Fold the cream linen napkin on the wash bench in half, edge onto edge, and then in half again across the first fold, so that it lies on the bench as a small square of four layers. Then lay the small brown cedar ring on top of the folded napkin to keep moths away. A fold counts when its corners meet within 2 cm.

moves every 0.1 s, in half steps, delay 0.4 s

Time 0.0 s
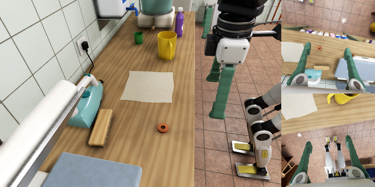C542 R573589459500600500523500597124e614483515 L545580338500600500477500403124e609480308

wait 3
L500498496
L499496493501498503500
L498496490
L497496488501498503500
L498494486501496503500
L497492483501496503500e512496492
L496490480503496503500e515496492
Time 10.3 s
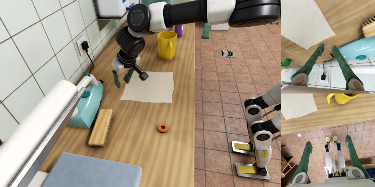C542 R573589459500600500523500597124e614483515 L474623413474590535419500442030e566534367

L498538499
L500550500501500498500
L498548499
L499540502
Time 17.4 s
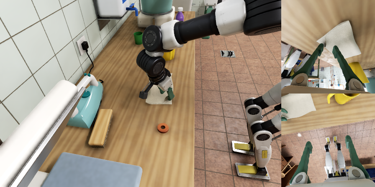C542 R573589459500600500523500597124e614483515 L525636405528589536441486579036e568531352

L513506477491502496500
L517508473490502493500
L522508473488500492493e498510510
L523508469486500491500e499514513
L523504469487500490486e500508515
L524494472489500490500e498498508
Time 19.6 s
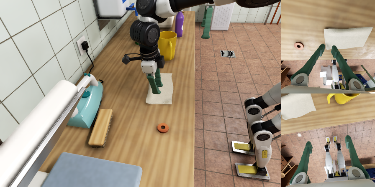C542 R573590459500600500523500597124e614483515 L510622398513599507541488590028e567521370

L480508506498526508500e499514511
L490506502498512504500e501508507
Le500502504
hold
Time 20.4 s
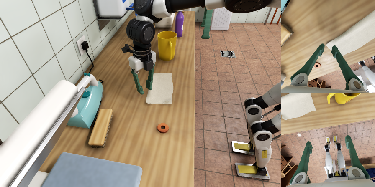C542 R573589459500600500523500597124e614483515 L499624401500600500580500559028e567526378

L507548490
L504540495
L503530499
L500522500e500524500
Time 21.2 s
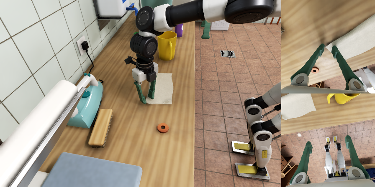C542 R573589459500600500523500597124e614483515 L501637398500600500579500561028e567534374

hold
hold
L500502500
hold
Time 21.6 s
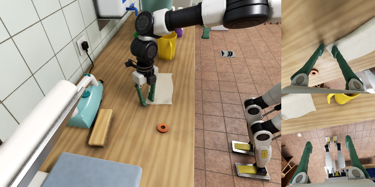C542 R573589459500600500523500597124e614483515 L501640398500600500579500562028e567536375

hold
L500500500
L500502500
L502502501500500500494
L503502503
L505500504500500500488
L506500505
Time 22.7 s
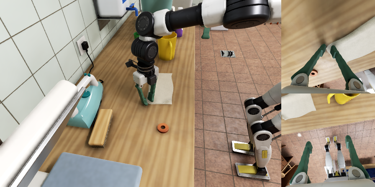C542 R573589459500600500523500597124e614483515 L502640399500600500579500562016e567536374

L502502501
hold
hold
hold
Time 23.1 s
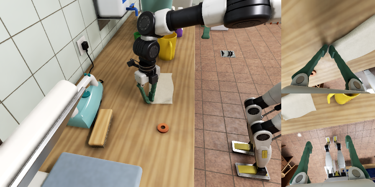C542 R573589459500600500523500597124e614483515 L503640400500600500579500562006e567535373

hold
hold
L500488500500500500510
L500478500500500500516
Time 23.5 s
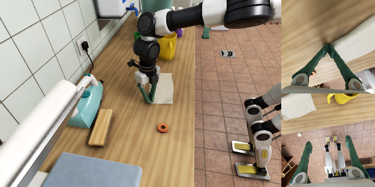C542 R573589459500600500523500597124e614483515 L504641400500600500579500562000e567535373

L496468498
L494466495500500500518
L490470493
L493480492
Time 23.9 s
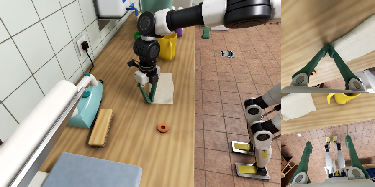C542 R573589459500600500523500597124e614483515 L503639400500600500579500562005e566534372

L494488495
L496496498
hold
hold
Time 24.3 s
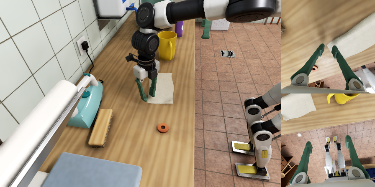C542 R573589459500600500523500597124e614483515 L502633399500600500579500562028e567530372

L506484516501494503500
L513468535500486504503
L519456555500476504500
L524456571501470507503
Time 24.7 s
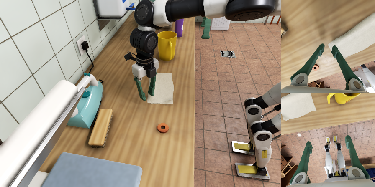C542 R573589459500600500523500597124e614483515 L501632399500600500579500562028e567530373

L525468580501466507500
L526488582501464507500
L527498585503464508500e501496536
L527500585503464508503e507492541
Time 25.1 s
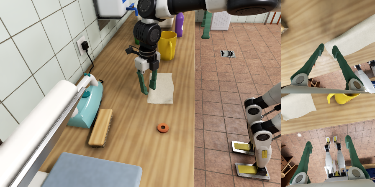C542 R573589459500600500523500597124e614483515 L504624408496600500570502572032e567524372

L528502583503464508500e507502547
L528506583505464509500e506504549
L527518579505466509500e508510550
L523524570506470507500
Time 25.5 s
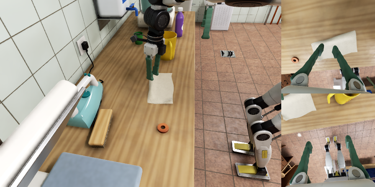C542 R573589459500600500523500597124e614483515 L510622426490600499548505588035e568523380

L517526554505476504500
L510518535503484503503
L505510518501492503500
hold
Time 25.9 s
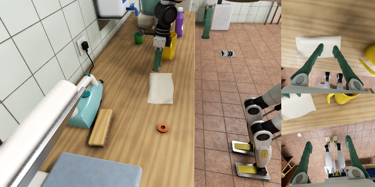C542 R573589459500600500523500597124e614483515 L516624444484599499523505597035e569526390

L500500500
hold
hold
hold
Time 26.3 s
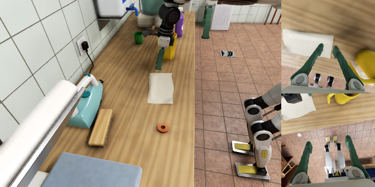C542 R573589459500600500523500597124e614483515 L518627451482598498512504599038e570528395

L503504499501500494500
L507510499500500485500
L511526501499500478500
L512536503500500476500
L510538502500500485500e517526545
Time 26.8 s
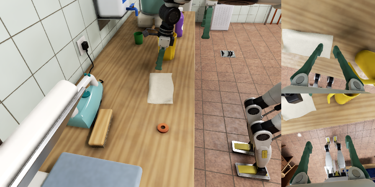C542 R573589459500600500523500597124e614483515 L518628451484599499512503599038e571529395

L504534502501500494500
L501530498
L501526498
hold
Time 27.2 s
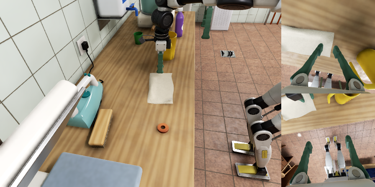C542 R573589459500600500523500597124e614483515 L521634451499600499513501599038e574535406

L499504502
hold
L500500500
hold
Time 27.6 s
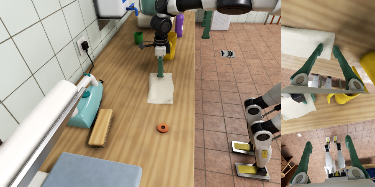C542 R573589459500600500523500597124e614483515 L521639451500600499513501599038e575538408

L500504500
L500506500
hold
L500502500
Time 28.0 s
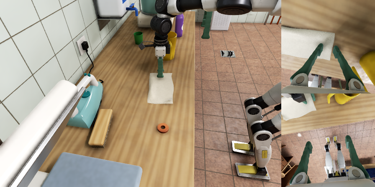C542 R573589459500600500523500597124e614483515 L521639451500600499513501599038e575539408

L500504500
L500506500
L499506497
L498506495
L497508492500500500503
L498508490500500500503
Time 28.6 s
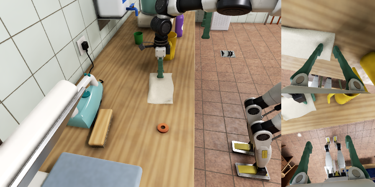C542 R573589459500600500523500597124e614483515 L521640451500600499513501599038e575539408

L499508493498500499503
L500508496496500500493
L500508496
L500508491498500499487
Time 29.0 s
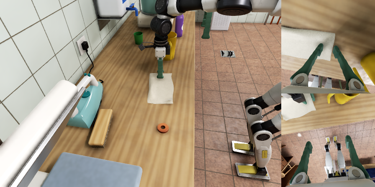C542 R573589459500600500523500597124e614483515 L520640450499600499513501599039e575539407

L498508486498500499500
L498508486497500501490
L500508487497500501500
L500508487498500499492
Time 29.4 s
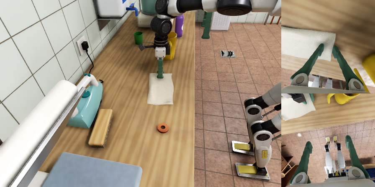C542 R573589459500600500523500597124e614483515 L520640449499600497513504599024e576539409

L499508484496500500493
L499508484
L500506491498500499495
L498506495498500499500
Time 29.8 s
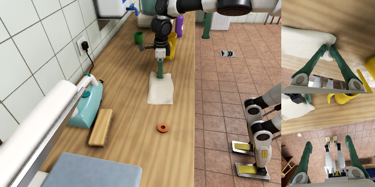C542 R573589459500600500523500597124e614483515 L520641446499600495513505599007e575539407

L499506497
L501506498
hold
hold
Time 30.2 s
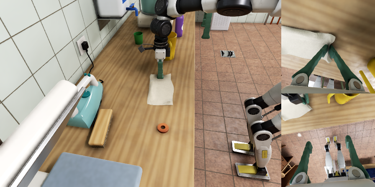C542 R573589459500600500523500597124e614483515 L520641444499600493512507599002e575539408

L499490497505500498500
L501476494512500497500
L499462484512500499500
L498456471507500499500
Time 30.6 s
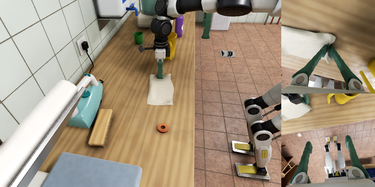C542 R573589459500600500523500597124e614483515 L520641444499600493513507599002e575539407

L494460455
L493470444
L492480437
L492486432
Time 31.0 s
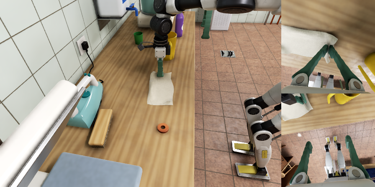C542 R573589459500600500523500597124e614483515 L519634441499600500513500599002e570532394

L493494430
L492500432
L493504435
L493506439
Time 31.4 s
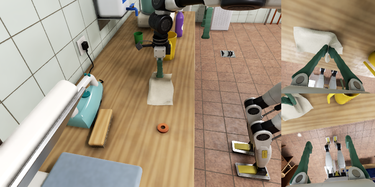C542 R573589459500600500523500597124e614483515 L518629427500600500513500599002e567528379

L493508448
L495510463
L498508479
hold
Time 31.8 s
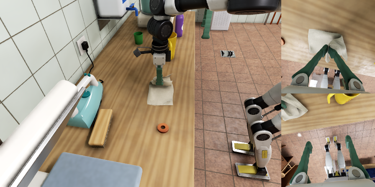C542 R573589459500600500523500597124e614483515 L516629413500600500513500599002e567527367

hold
hold
hold
L487502494
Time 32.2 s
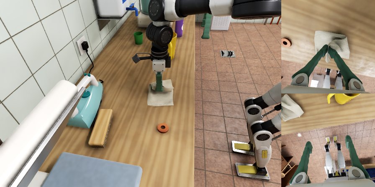C542 R573589459500600500523500597124e614483515 L516631408500600500513500599002e567528363

L475502488
L470504488
L470506493
L474510495
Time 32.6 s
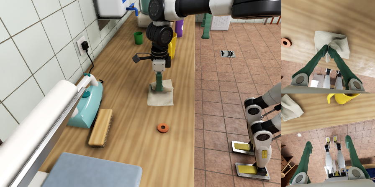C542 R573589459500600500523500597124e614483515 L515631407500600500513500599002e567528364

L477508498
L485504500
hold
hold
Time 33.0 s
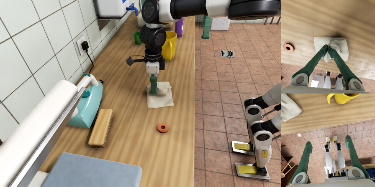C542 R573589459500600500523500597124e614483515 L508632405500600500513500599002e566530369

L501500498500498500500
hold
L500500500
hold
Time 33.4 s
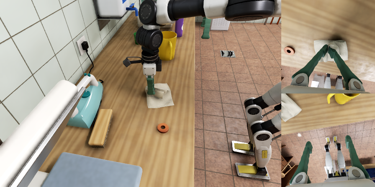C542 R573589459500600500523500597124e614483515 L506633405500600500513500599002e566531371

L502500501500498500500
L503500499500492500500
L503500497500488500500
L506502496500488500500
L511504496500486500500
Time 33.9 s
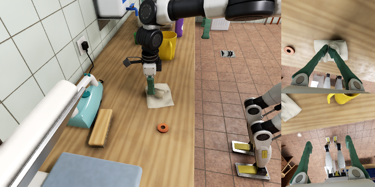C542 R573589459500600500523500597124e614483515 L507633405500600500511500599002e566531371

L515506496500486500500
L519508493500490500500
L524512491501494498500
L524518491
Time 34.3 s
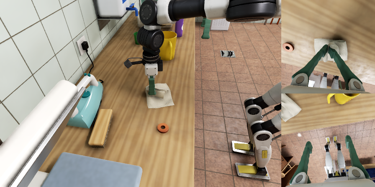C542 R573589459500600500523500597124e614483515 L508633405500600500501500600002e566531368

L521520492
L515514496
hold
hold
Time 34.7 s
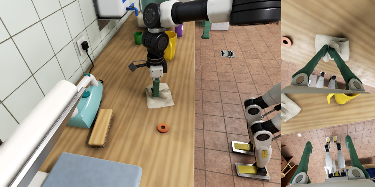C542 R573589459500600500523500597124e614483515 L513636403500600500496500600002e567532362

hold
L500502491493498501516
L499502482488498501532
L499500482484500501500
L501498483482500501500
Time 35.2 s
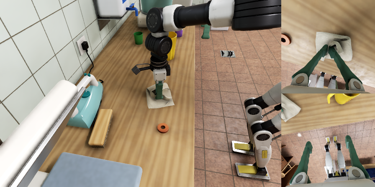C542 R573589459500600500523500597124e614483515 L515637402501600500496500600002e567533360

L500498491
hold
L501500498
hold
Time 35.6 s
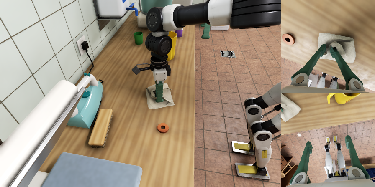C542 R573589459500600500523500597124e614483515 L515638399500600491495509599031e566533365

L500500500
hold
L500500500498500499500
L500504496496500498500
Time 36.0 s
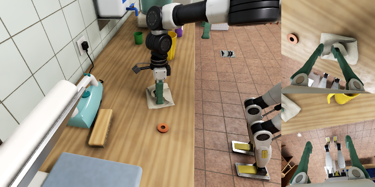C542 R573589459500600500523500597124e614483515 L515638398500599488495512599034e566533366

L500506491495500497497
L499506482494500499500
L500504476496500500500e502492492
L502502472497500501495
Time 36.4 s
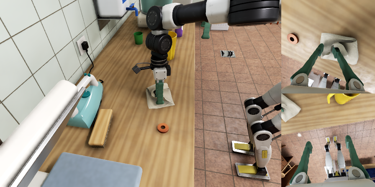C542 R573589459500600500523500597124e614483515 L515638398500599487495513599034e566533367

L502500472498500499495
L502500472498500499500
L501498474
L500486480
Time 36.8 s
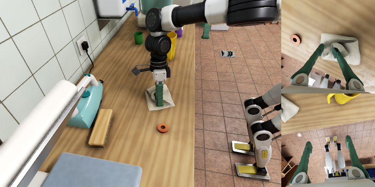C542 R573589459500600500523500597124e614483515 L515639394501599484495516599029e566532366

L501474489
L501464494502500501500e502468486
L503460495504500500497e508458477
L503464497509500500497e505466471
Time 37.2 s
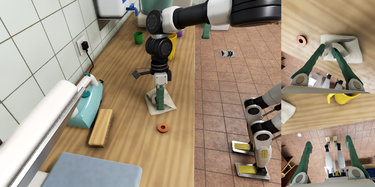C542 R573589459500600500523500597124e614483515 L515638388501598483495517598026e567531362

L503472499509500500497
L500484500507500499500
L502496501
hold
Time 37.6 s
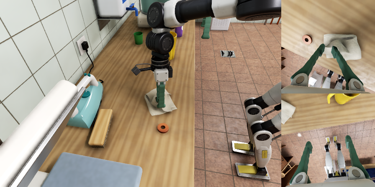C542 R573589459500600500523500597124e614483515 L515630387500599485496515599025e568524357

hold
hold
hold
L498500499501512498504
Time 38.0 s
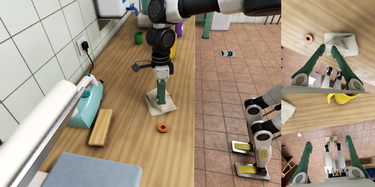C542 R573589459500600500523500597124e614483515 L516627387501599489496511599023e568522354

L498500499503526497510
L497498501505538498500
L497498501506548496513
L498496499509556495500
L498498499511560496507
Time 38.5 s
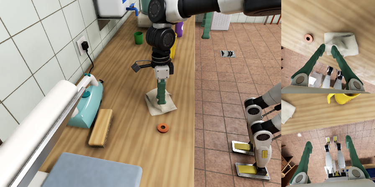C542 R573589459500600500523500597124e614483515 L515627387501599490502510599024e568522354

L497498501510560498500
L497500501507558499503
L499504502506546501500
L500512500504532500500e501510489
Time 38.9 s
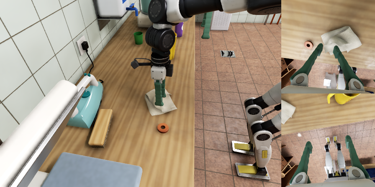C542 R573589459500600500523500597124e614483515 L515627387501600495539504592043e569520351

L500528500503518499500e497524497
L498542499
L498542499
L500534500
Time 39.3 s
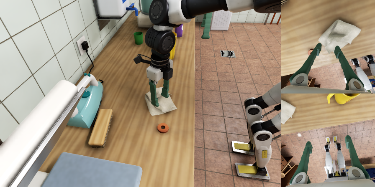C542 R573589459500600500523500597124e614483515 L515627387500600500571500570050e569519348

L502526501
L500522500
L500514500
hold
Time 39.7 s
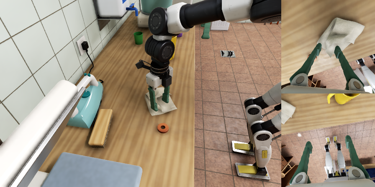C542 R573589459500600500523500597124e614483515 L514636387501600501575499566050e569525349

L500500500
hold
hold
hold
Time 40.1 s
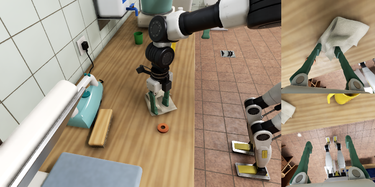C542 R573589459500600500523500597124e614483515 L515639387501600501575499567050e568527350

L500502500
L500504500
hold
L500502500
L500504500
L502504501500500500512
L506504505
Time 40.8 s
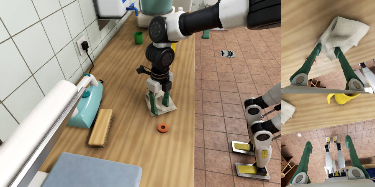C542 R573589459500600500523500597124e614483515 L515640387501600501575499567050e568527350

L509504509500500500523
L511504510
L511504510500500500528
L511504510
L508504506
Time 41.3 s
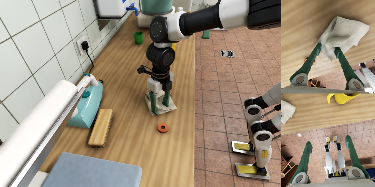C542 R573589459500600500523500597124e614483515 L516640388500600501575499567057e568527350

hold
hold
hold
hold
